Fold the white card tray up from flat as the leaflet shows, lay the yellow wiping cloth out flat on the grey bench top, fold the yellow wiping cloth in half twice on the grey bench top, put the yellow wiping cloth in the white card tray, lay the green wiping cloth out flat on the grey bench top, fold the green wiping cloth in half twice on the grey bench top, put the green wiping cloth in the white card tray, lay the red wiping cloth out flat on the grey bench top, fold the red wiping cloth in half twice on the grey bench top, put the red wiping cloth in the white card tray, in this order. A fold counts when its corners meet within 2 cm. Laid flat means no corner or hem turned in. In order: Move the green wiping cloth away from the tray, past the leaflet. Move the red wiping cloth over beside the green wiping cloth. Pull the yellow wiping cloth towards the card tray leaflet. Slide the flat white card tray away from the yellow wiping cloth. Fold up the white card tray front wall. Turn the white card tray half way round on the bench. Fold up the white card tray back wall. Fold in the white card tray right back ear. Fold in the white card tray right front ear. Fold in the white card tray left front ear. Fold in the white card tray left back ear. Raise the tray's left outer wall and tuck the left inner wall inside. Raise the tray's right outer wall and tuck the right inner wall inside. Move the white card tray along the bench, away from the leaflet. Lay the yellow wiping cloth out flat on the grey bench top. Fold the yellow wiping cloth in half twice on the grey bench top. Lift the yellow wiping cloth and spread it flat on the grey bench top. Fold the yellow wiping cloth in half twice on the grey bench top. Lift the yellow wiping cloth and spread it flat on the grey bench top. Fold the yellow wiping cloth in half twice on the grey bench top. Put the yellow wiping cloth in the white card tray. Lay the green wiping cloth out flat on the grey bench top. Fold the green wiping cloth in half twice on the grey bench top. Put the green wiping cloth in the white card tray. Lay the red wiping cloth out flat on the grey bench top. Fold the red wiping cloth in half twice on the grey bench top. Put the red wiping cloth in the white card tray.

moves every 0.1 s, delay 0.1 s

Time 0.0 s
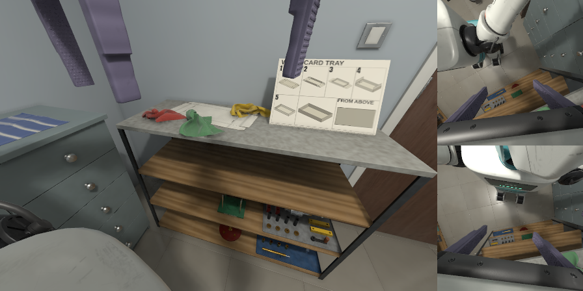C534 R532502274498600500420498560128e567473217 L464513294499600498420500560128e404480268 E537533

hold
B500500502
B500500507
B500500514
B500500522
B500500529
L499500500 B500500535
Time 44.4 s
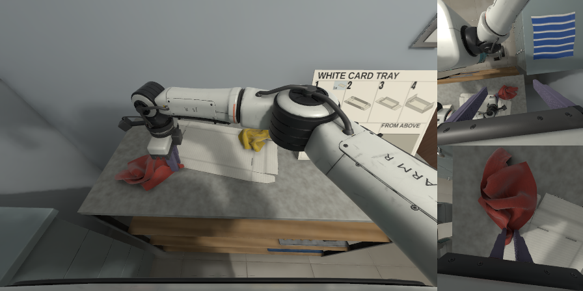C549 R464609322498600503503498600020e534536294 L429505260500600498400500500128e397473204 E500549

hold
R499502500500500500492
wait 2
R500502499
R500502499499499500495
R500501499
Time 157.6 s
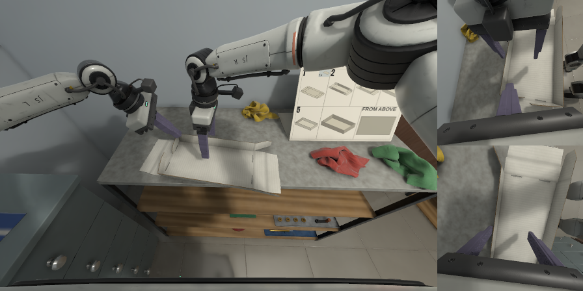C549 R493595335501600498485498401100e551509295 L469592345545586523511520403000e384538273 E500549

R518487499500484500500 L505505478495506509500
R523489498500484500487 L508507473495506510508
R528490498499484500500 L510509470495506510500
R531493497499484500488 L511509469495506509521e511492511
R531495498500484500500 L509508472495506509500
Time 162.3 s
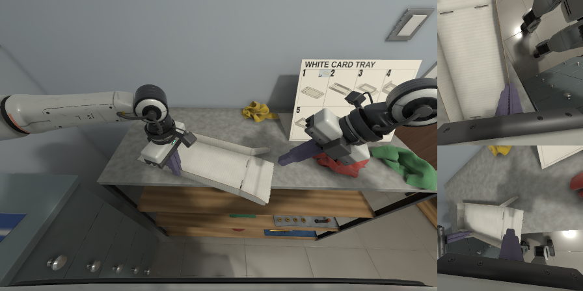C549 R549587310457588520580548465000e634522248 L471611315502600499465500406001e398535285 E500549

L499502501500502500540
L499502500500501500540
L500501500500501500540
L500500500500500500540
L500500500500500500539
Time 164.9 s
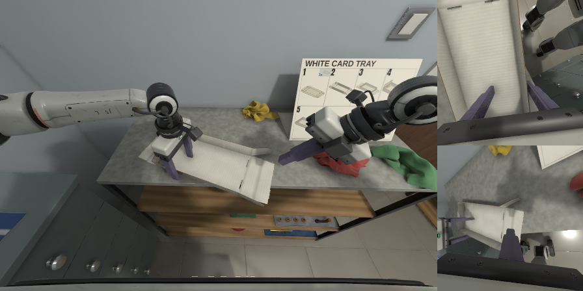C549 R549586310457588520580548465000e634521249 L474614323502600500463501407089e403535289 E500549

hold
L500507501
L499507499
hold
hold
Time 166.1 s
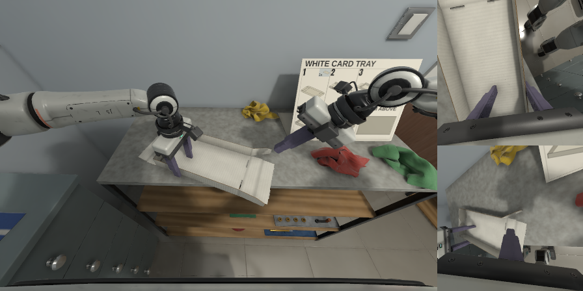C549 R549587324456588519581548465000e629519259 L474614324503600501463502407073e403535289 E500549

R500504537
R499506531
R498508524500500500500
R499509517
R499510511501499500500
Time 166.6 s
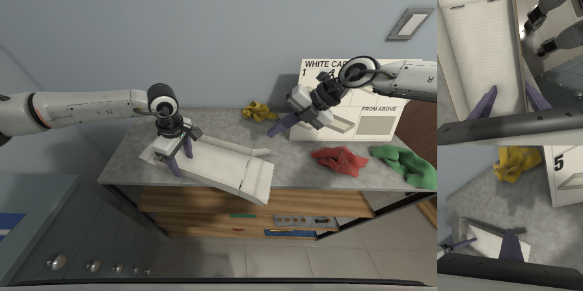C549 R548590342456588518581548466000e621519271 L474614324503600501463502407073e403535289 E500549

R499518506
R499527502
R499530500
R499526499
R500515490
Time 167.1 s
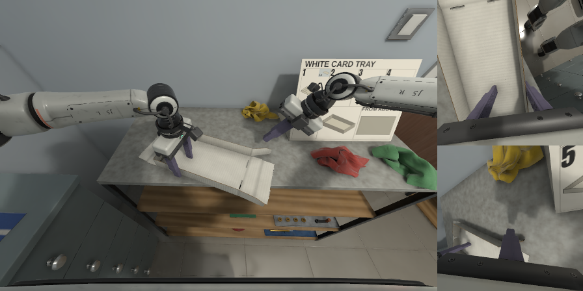C549 R548601345455588519581548468000e619524275 L474614324503600501463502407073e403535289 E500549

R501505480
R502500478
R502500480e509494488
R501500481
R499500481
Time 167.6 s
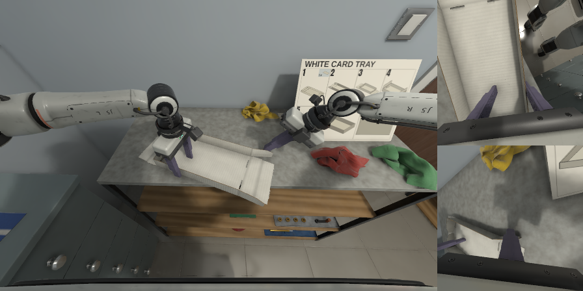C549 R548605336456588519581548468000e623524270 L474614324503600501463502407073e403535289 E500549

R496501482
R494501484
R492501485
R489500485
R487501487499500500500
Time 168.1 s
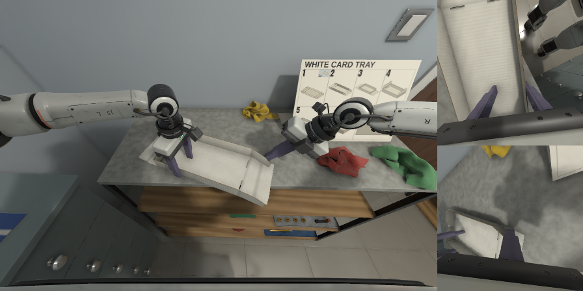C549 R546605326456588519581548468000e626523265 L474615324503600501463502407073e403536289 E500549

R485502489
R483501491e497503505
R482500493
R481501495
R481500499
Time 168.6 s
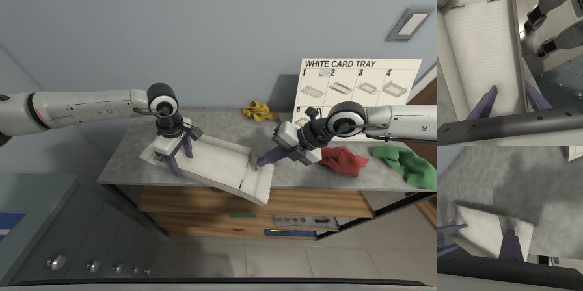C549 R539604321456588519581548467000e624522268 L474614324503600501463502407073e403535289 E500549

R481500502
R481500505
R482501508
R483500510
R485500512
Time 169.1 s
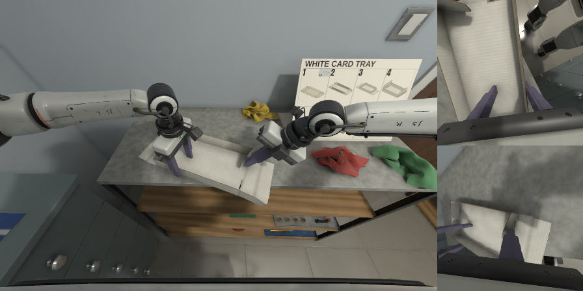C549 R527604321456588518581548467000e618521275 L474614324503600501463502407073e403535289 E500549

R487501514
R489501516
R490501516
R493501514
R497500511
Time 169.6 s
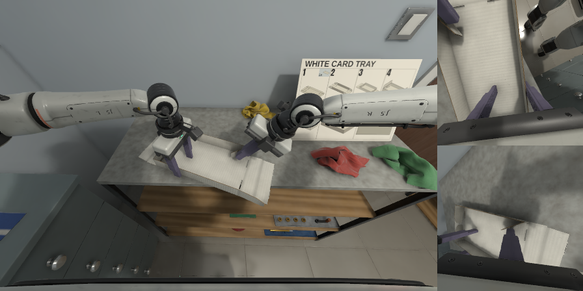C549 R521605328456588518581548467000e611521282 L474614324503600501463502407073e403535289 E500549

R499500510
R500500509
R500501506
hold
hold
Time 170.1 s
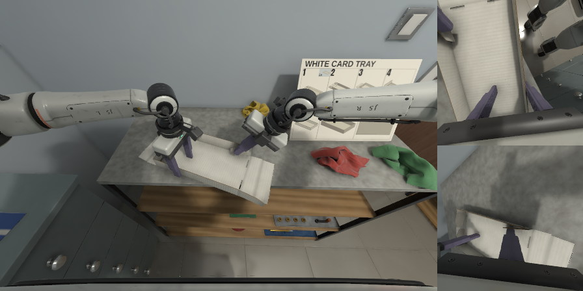C549 R520604333456588518581548467000e609522284 L474614324503600501463502407073e403535289 E500549

R500500501
hold
hold
hold
R500501502
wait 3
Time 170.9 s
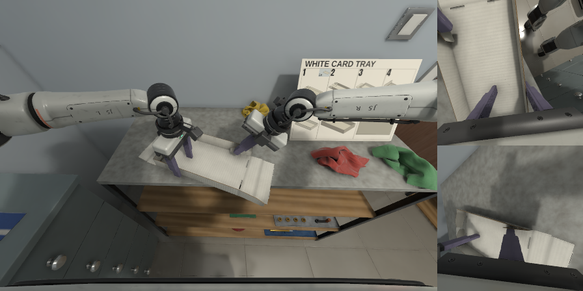C549 R520604333456588519581548467000e608523284 L474614324503600501463502407073e403535289 E500549

R501499496
R502497491
R503495489
R504492490
R505484491
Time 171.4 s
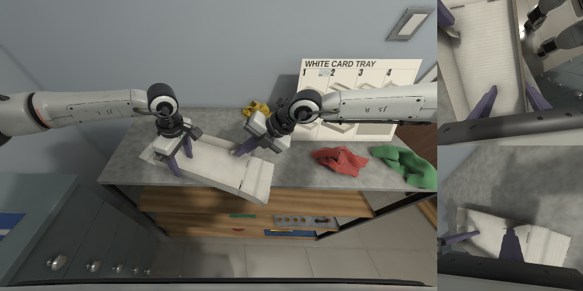C549 R521603329456588519581548467000e610521282 L474614324503600501463502407073e403535289 E500549

R506476491e509486489
R507474490
R508478488499500499500
R508488481498500495500
R508497472496500490500
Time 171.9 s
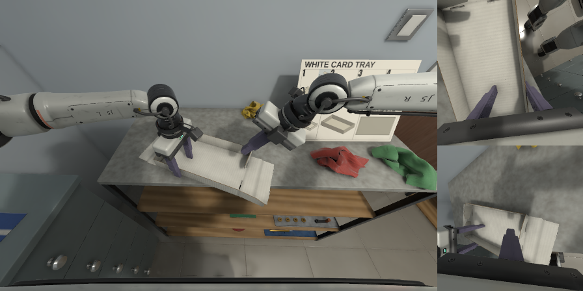C549 R525591323457588519582547467000e616516276 L474615324503600501463502407073e403536289 E500549

R508502462495500488500
R507503454495500488500e493481497
R507502450495500488500
R507501451494500488500
R506501456494499488500
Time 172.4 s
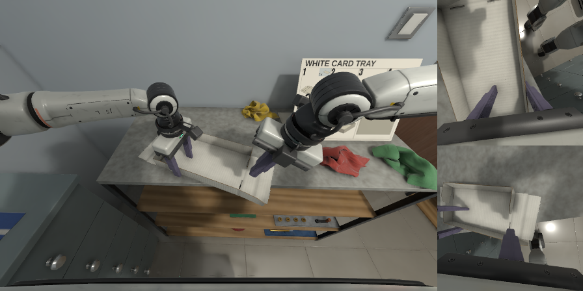C549 R528590300477597512590526464000e614506274 L474614324503600501463502407073e403535289 E500549

R504503462495499489500
R495509471496500493500e477487512
R488515480
R490521490
R496523497
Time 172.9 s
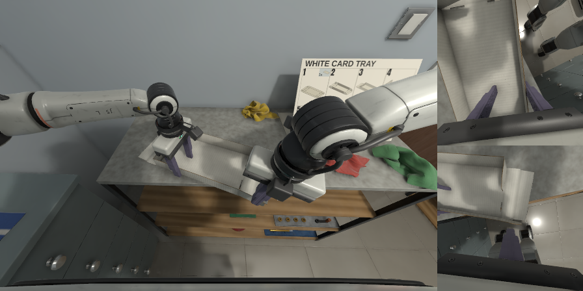C549 R527595283490599506592512463000e603499278 L474614324503600501463502407073e403535289 E500549

R500522500
R501518502
R506510507501500501500
R511503512501500503500
R512500516501500504500
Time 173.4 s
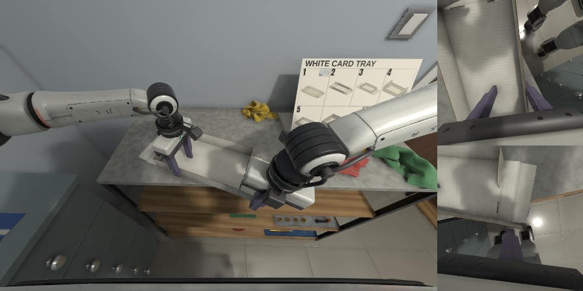C549 R528604285489599506592513463000e602504282 L474614324503600501463502407073e403535289 E500549

R511501518502500504500
R508501520502500503500e514504491
R504501521502500503500
R501501521501500504500
R499501520501500504500
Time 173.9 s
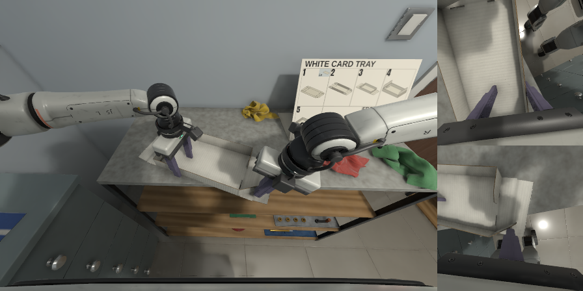C549 R532604295481598509591521464000e611508277 L474614324503600501463502407073e403535289 E500549

R495500519502500503500
R492500518502500503500
R489500517502500504500
R487500516501500504500
R485500514501500504500
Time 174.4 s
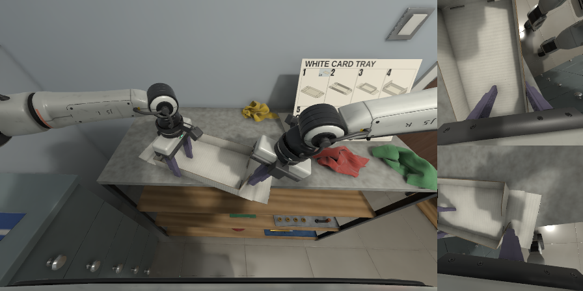C549 R528604304474596511589528464000e612511278 L474614324503600501463502407073e403535289 E500549

R484500512502500504500e491500507
R482501509502500504500
R482501506502500503500
R481501503501500504500
R480500500501500504500
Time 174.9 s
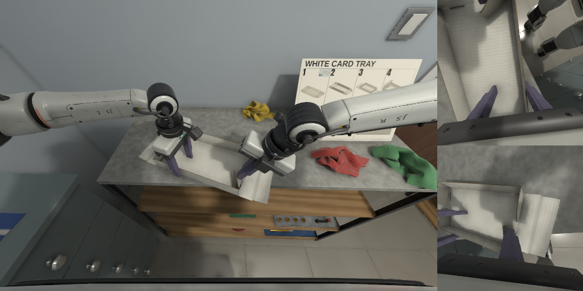C549 R519604308468594514587534466000e607512282 L474614324503600501463502407073e403535289 E500549

R480500498502500504500
R482500496502500504500
R485500495
R490501495
R492501495e492496504
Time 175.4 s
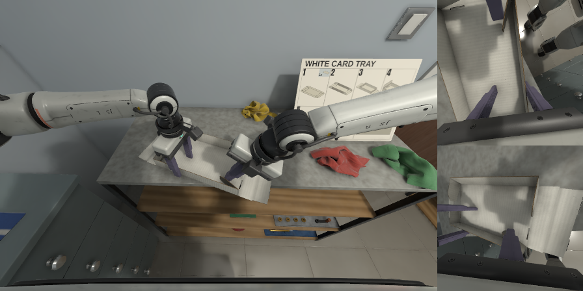C549 R510604306463592516585540466000e603513285 L474614324503600501463502407073e403535289 E500549

R493500495
R496500497
hold
hold
hold
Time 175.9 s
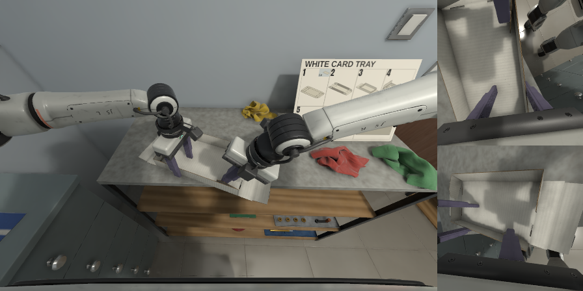C549 R508605305463592516585540466000e600513287 L474614324503600501463502407073e403535289 E500549

R504499504
R508497508
R510494508
R510491506
R511485505
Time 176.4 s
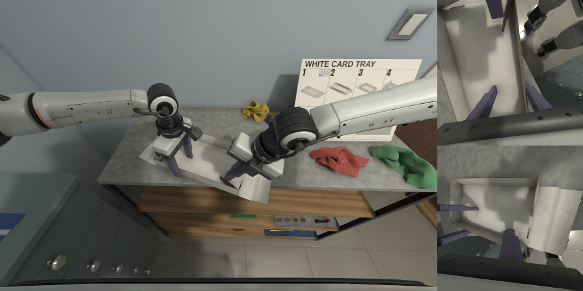C549 R511603307463591516585540466000e603512285 L474614324503600501463502407073e403535289 E500549

R512480505
R513478504
R515480502
R519488502501500502500
R523497501501500504500
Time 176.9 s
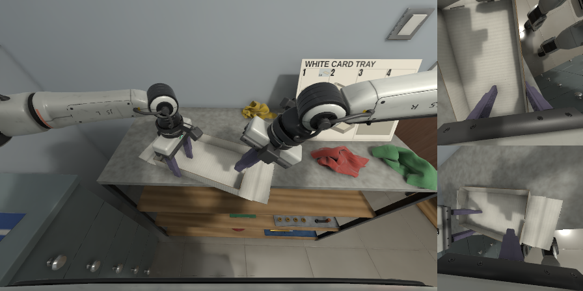C549 R519592309462591516585541467000e611509278 L474614324503600501463502407073e403535289 E500549

R528501499501500505500e531513471
R531501498502500505500
R536501496502500505500
R541503495502500505500
R545505493502500505500
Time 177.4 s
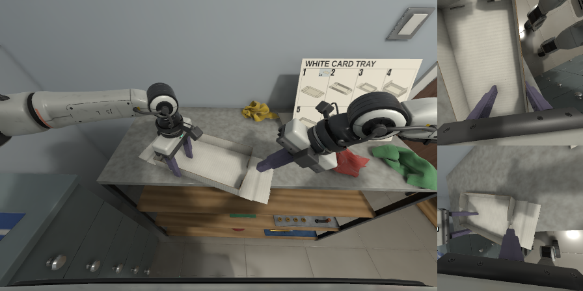C549 R536592307454586520580550468000e628517260 L474614324503600501463502407073e403535289 E500549

R545506493501500505500
R529504495500500503500
hold
hold
R499501502
